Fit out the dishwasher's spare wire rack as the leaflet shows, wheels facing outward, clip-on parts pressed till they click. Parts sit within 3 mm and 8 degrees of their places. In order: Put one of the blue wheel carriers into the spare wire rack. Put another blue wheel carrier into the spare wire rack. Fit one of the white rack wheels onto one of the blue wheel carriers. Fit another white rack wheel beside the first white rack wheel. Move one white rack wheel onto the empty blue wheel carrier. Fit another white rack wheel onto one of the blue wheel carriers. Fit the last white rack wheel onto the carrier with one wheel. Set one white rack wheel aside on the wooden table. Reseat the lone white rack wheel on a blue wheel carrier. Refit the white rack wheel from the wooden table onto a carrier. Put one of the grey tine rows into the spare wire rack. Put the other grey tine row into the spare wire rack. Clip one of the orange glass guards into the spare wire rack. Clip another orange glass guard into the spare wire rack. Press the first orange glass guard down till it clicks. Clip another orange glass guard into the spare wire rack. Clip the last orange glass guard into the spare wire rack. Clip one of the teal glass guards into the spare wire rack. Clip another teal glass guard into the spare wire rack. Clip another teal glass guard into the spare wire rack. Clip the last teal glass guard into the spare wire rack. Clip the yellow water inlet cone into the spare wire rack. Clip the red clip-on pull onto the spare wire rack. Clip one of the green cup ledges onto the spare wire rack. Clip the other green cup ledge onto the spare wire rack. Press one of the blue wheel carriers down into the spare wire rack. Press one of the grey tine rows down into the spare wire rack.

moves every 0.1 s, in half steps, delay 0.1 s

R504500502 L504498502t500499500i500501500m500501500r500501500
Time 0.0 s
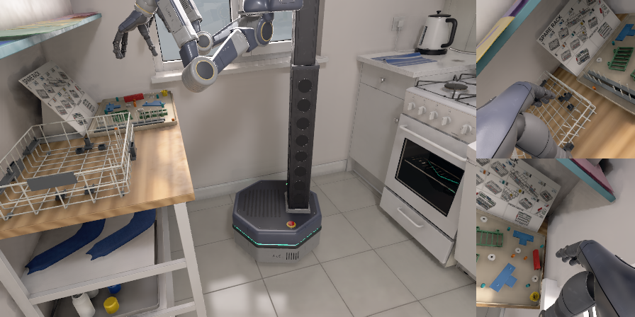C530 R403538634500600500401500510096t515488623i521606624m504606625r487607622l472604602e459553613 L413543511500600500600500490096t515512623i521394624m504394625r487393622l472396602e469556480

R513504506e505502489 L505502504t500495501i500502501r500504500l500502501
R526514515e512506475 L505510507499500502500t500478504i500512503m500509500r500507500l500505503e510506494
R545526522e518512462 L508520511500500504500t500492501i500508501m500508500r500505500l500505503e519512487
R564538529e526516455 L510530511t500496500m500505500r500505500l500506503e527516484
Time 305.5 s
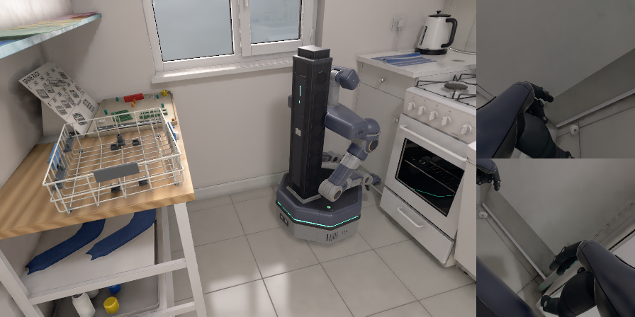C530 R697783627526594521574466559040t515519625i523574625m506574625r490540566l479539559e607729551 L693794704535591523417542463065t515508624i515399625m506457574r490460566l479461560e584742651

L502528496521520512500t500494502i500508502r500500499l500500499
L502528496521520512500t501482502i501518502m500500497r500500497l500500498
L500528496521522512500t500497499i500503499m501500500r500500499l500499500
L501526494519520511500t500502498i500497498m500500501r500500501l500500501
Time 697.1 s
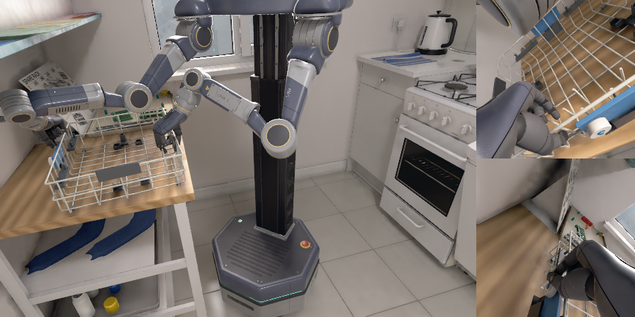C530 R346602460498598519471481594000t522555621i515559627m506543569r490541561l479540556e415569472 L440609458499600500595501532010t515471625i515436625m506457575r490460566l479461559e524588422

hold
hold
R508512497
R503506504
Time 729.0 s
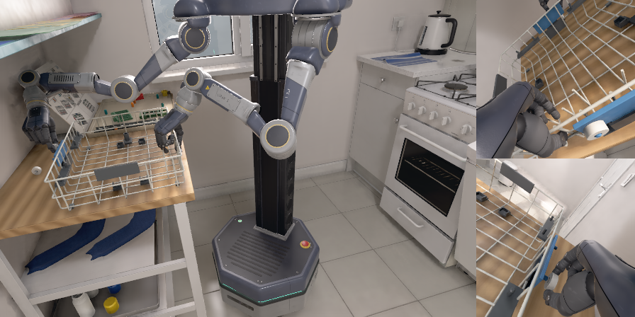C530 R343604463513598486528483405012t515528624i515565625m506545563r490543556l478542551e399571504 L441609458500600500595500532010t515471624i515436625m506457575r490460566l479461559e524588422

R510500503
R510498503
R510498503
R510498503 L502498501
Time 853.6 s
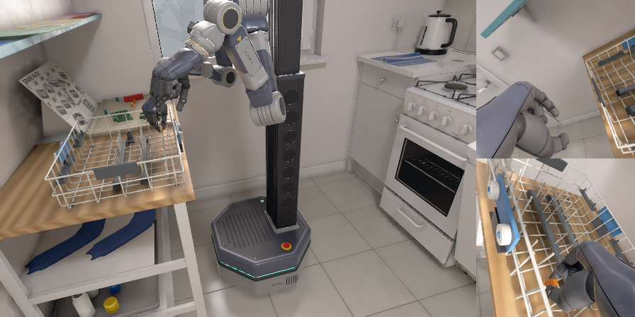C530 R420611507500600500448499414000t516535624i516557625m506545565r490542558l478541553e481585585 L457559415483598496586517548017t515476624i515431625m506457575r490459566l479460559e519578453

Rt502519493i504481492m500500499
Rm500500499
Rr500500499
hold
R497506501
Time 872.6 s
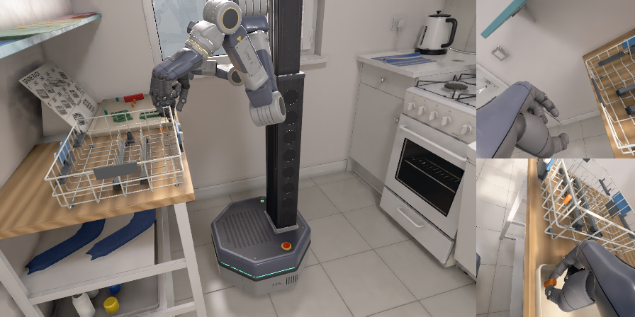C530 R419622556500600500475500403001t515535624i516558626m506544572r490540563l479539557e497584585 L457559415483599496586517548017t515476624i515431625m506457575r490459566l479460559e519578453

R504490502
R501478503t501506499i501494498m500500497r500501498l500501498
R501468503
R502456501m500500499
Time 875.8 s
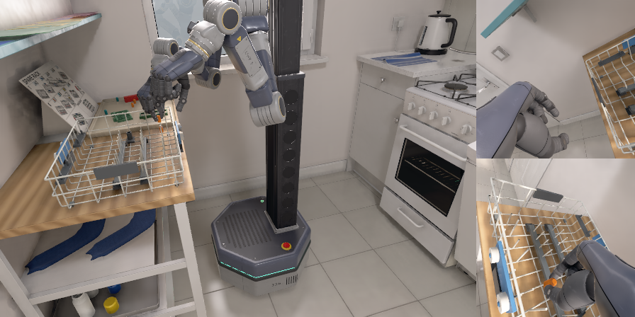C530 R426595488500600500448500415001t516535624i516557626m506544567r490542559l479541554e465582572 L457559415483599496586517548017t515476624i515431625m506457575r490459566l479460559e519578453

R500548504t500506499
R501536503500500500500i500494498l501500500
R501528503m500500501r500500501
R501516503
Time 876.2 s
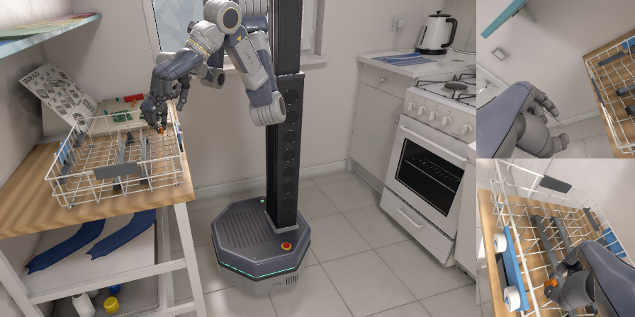C530 R426605489500600500448500414001t516534625i516557626m506544566r490542559l479541554e469584576 L457559415483599496586517548017t515476624i515431625m506457575r490459566l479460559e519578453

Rl500500501
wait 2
R501498503
hold
R500498500
R499498497
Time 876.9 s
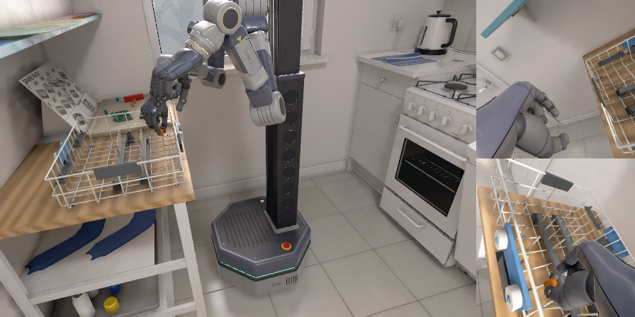C530 R426606489500600500448500414001t515534625i516557626m506544567r490542560l478541555e470584576 L457559415483599496586517548017t515476624i515431625m506457575r490459566l479460559e519578453

R501502498
R502504501
R502506501
R502506501
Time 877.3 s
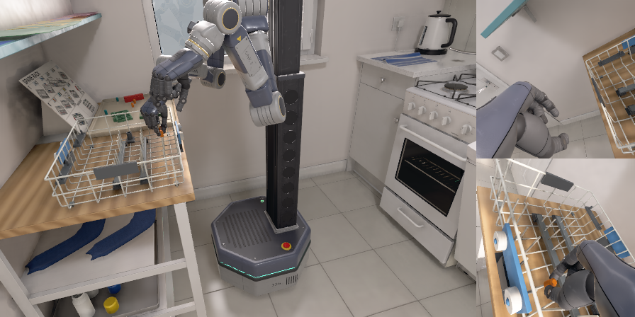C530 R426607488500600500448500414001t515534625i516557626m506544567r490542560l478541555e470584576 L457559415483599496586517548017t515476624i515431625m506457575r490459566l479460559e519578453

R501506503
R501506503
hold
hold
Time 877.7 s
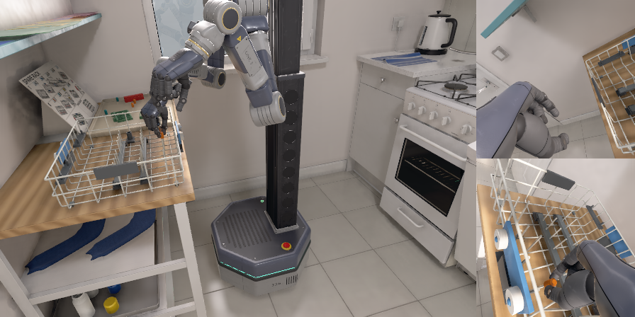C530 R426608488500600500448500414001t515534625i516557626m506544567r490542560l478541555e470584576 L457559415483599496586517548017t515476624i515431625m506457575r490459566l479460559e519578453

hold
R501502503
R501506503
R503508504
R503508504
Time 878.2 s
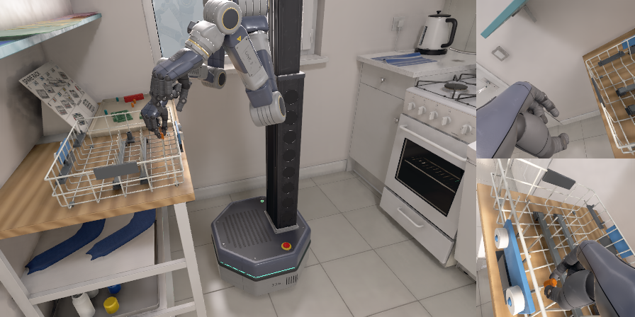C530 R425609488500600500448500414001t515534625i516557626m506544567r490542560l478541555e470584577 L457559415483599496586517548017t515476624i515431625m506457575r490459566l479460559e519578453

R501508503
R501508503
hold
hold
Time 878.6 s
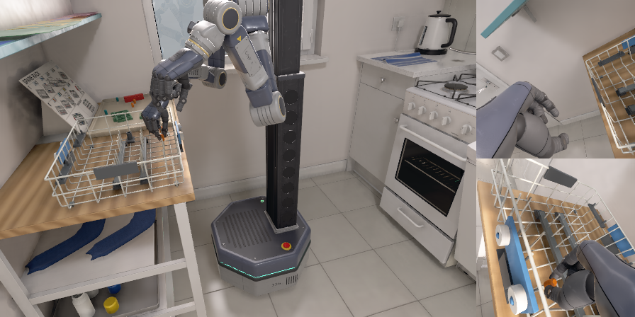C530 R426611488500600500448500414001t515534625i516557626m506544567r490542560l478541555e471584577 L457559415483599496586517548017t515476624i515431625m506457575r490459566l479460559e519578453

hold
R501502503
R501504503i501494498
R501506503t500507498i501493498
R501506503r500500499l500500499
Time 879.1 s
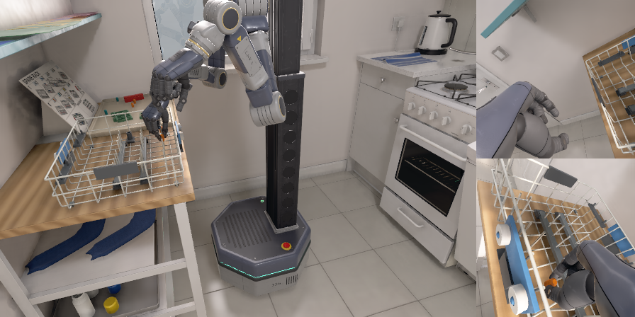C530 R426611488500600500448500414001t516535625i516557626m506544567r490542560l478541555e471584577 L457559415483599496586517548017t515476624i515431625m506457575r490459566l479460559e519578453

Rm500500499
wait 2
R500500504
R500496504
R501494503
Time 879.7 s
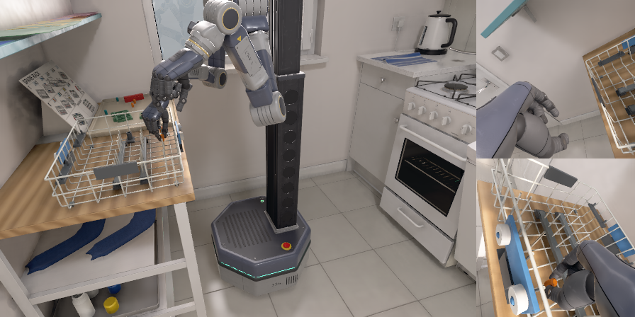C530 R425611488500600500448500414001t515534625i516557626m506544567r490542559l478541554e471584577 L457559415483599496586517548017t515476624i515431625m506457575r490459566l479460559e519578453

R501490503
R501488503
R501488503
hold
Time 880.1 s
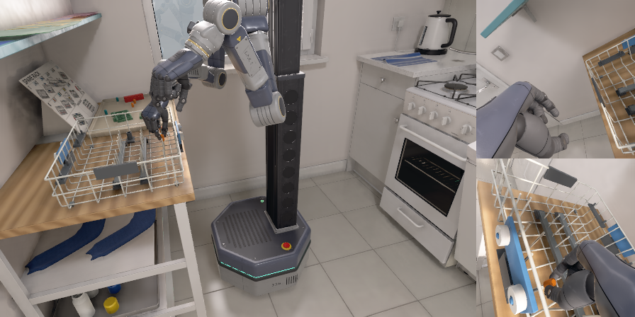C530 R425610488500600500448500414001t515535625i516558626m506544567r490542559l478541554e471584577 L457559415483599496586517548017t515476624i515431625m506457575r490459566l479460559e519578453

hold
hold
R503504504t501510497i501491497
R503506504t502514495i502487495m500500499r500501499l501500499
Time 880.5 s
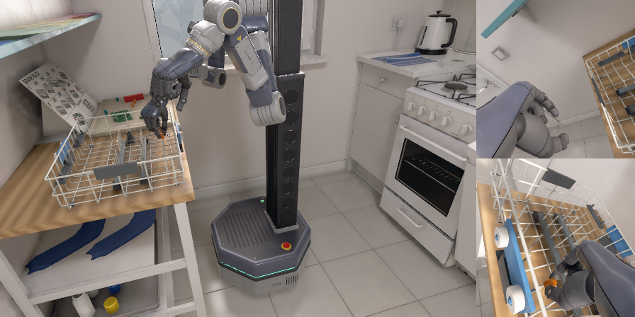C530 R425609488500600500448500414001t515535625i516557626m506544567r490542559l478541554e470584577 L457559415483598496586517548017t515476624i515431625m506457575r490459566l479460559e519578453

R503508504t502515495i503486495m500500498r500501498l500501498
R502506501m500500497r500501497
R502504501i502486495
Rm500501498l500500499
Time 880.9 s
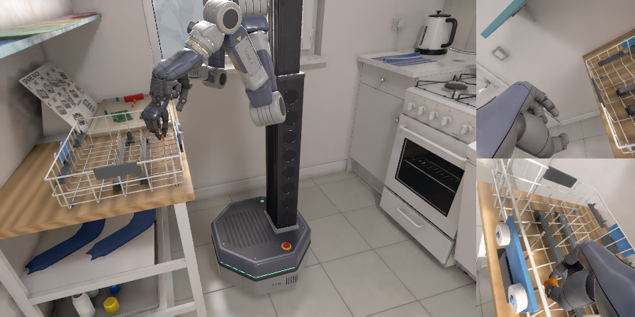C530 R426611488500600500448500415000t515536624i517557626m506544565r490543557l478541552e471584577 L457559415483599496586517548017t515476624i515431625m506457575r490459566l479460559e519578453

R503508504
R501514503
R501516503
R501518503
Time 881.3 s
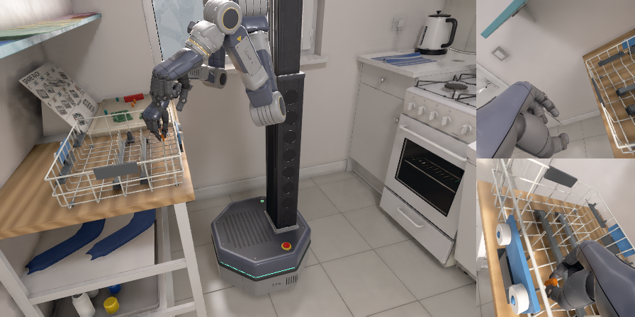C530 R426612488500600500448499414000t515536624i516557626m506545563r490543556l478541551e471584577 L457559415483598496586517548017t515476624i515431625m506457575r490459566l479460559e519578453

hold
hold
hold
R503506504
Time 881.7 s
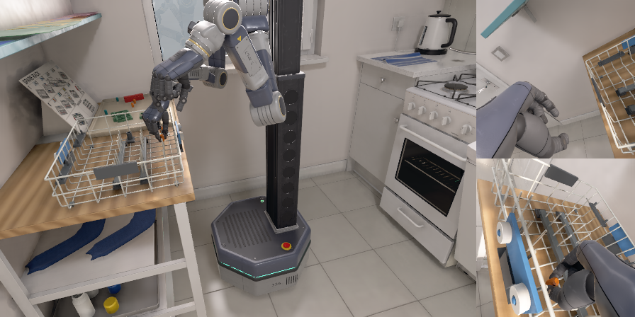C530 R426613488500600500448500414001t515535624i516557626m506545563r490543556l478541551e471584578 L457559416483598496586517548017t515476624i515431625m506457575r490459566l479460559e519578453

R503502504t502512496i502489496
R503498504t502511497i502490497
R503494504t502510497
R503492504i501490497
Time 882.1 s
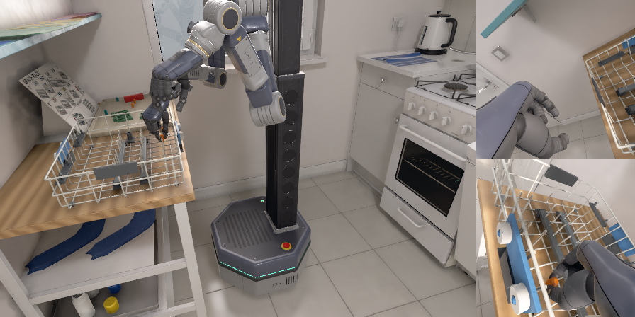C530 R426612488500600500448500414001t515535624i516557626m506545563r490543556l478541551e471584577 L457559415483599496586517548017t515476624i515431625m506457575r490459566l479460559e519578453

R504492502t501508498i501491497
R502492501t501507498i501492497m500499501r500500501l501500501
Ri501491497m500499502
Rt501508497
Rt501509497
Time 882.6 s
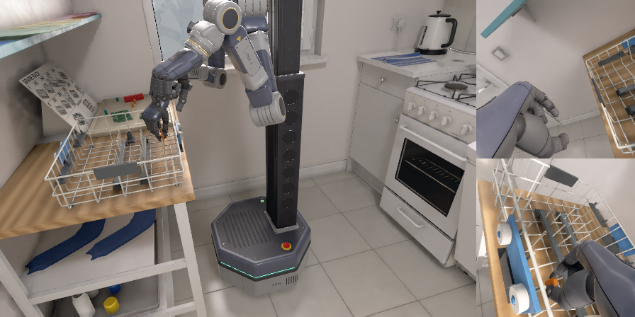C530 R426612488500600500448500414001t515535625i516558626m506544564r490543557l478541552e471584577 L457559415483599496586517548017t515476624i515431625m506457575r490459566l479460559e519578453

Rt501507498i501493498
R501496503t500502500i500498500
R503498504t500499500i500501500
R503492504t500498500i500502500
R503484504t500497500i500503499
R501468503t500495500i499504499
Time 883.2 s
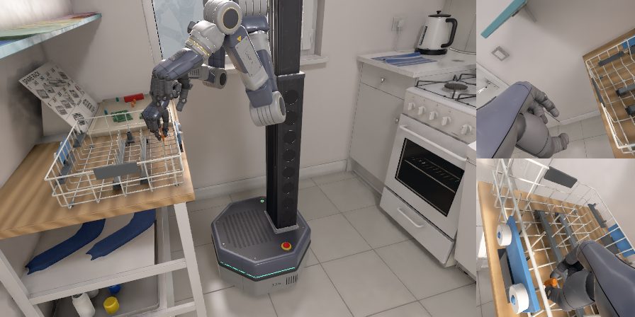C530 R426610488500600500448500414004t515533625i516560626m506544565r490543557l478541552e471584577 L457559415483598496586517548017t515476624i515431625m506457575r490459566l479460559e519578453

R500454504t500494500i499507499m500500502r500500502l500499502
R499448511i499505500r500498506l501497503
R497452516i500503500m500497505l500498505
R498472513m500498505r500500503
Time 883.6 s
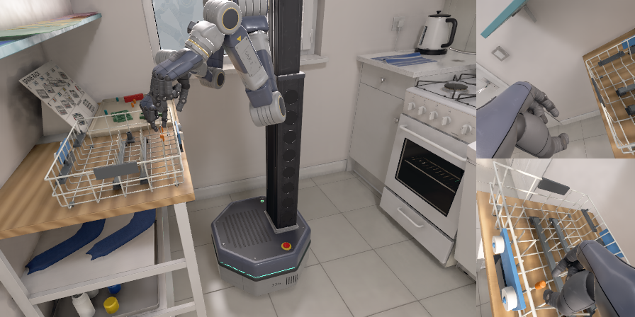C530 R426601489500600500448500414013t515528625i515567625m506544567r490541561l479539555e469583575 L457559415483599496586517548017t515476624i515431625m506457575r490459566l479460559e519578453

Rr500500502l500500503
R501498503m500500502r500500502
Ri500499500m500500502l501500502
R499498506r500500502
R493496532m500501502r500499501l500500501
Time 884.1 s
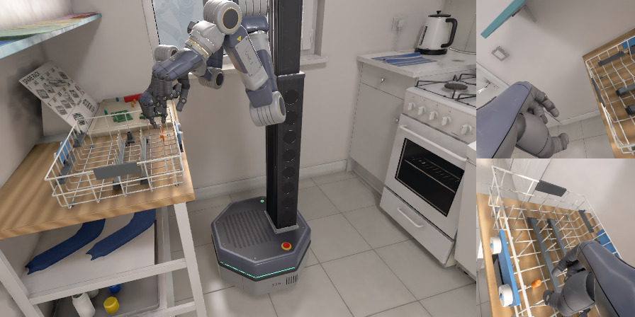C530 R425598490500600500448500414012t515527625i515567625m507542572r490541565l479539558e468583575 L457559415483599496586517548017t515476624i515431625m506457575r490459566l479460559e519578453

R487494560
R482496574
R483504572m500501501
R488522552
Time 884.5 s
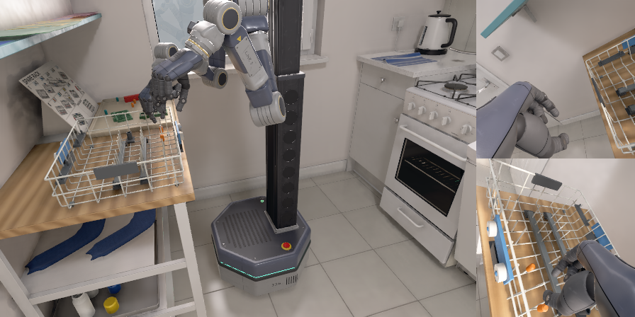C530 R422598501500600500448500415012t515527625i515567625m507543573r490540566l479539559e472584579 L457559415483599496586517548017t515476624i515431625m506457575r490459566l479460559e519578453

R493538528
R497548512
R498546504
R501534503
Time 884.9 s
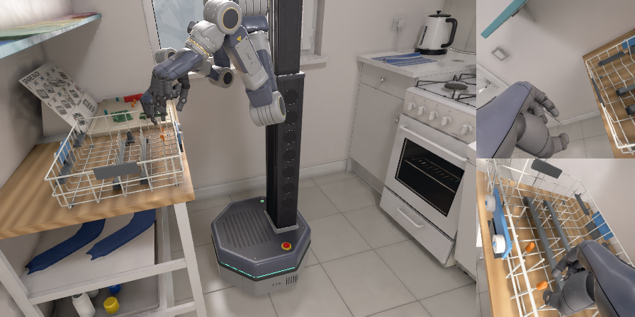C530 R420605508500600500448500414012t515527625i515566625m507543574r490540566l479539559e479585584 L457559415483599496586517548017t515476624i515431625m506457575r490459566l479460559e519578453

R504522502
hold
R502502501
hold
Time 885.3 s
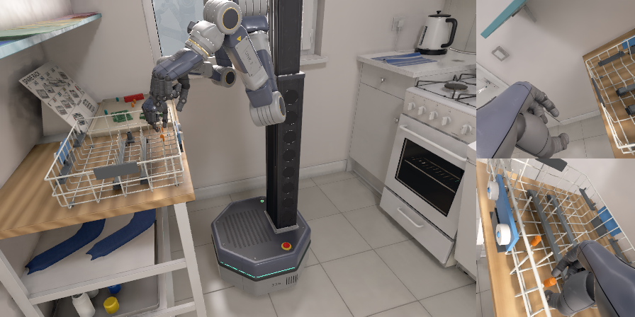C530 R420611508500600500448500414012t515527625i515566625m507543574r490540566l479539559e481585585 L457559415483599496586517548017t515476624i515431625m506457575r490459566l479460559e519578453

hold
R502502501t500503500i500497500
R501504498t500505499i500496499m500500499
R503504499t500504500i500497500m499500500
R502502501t500505500i500496500
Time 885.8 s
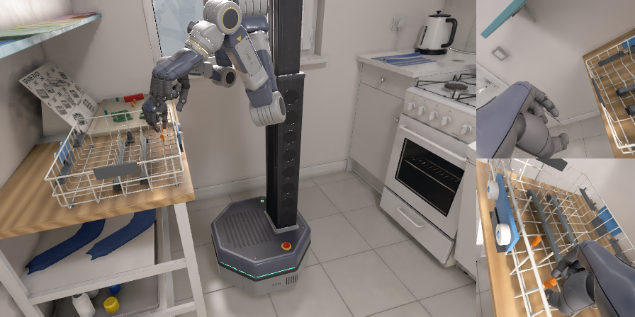C530 R420611507500600500448500414009t515529624i515564625m507543574r490540566l479539559e481585585 L457559415483599496586517548017t515476624i515431625m506457575r490459566l479460559e519578453

Rm500500501
Rt500504500i500495500
Rt500501500i501495500
Rt500499500i501495500
